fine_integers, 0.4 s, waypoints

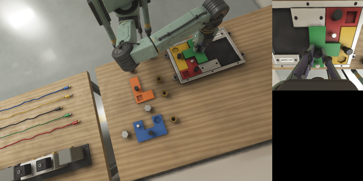R 560 245 67, 0 0 -100, -11 -99 0, 21. Base. Camera 875 -111 769, -33 -3 -94, 38 91 -16
55970,24523,6679,31362,-1806,5,2055,0,0,0

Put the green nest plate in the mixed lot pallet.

55950,24614,6269,31353,-1786,35,0,0,0,0
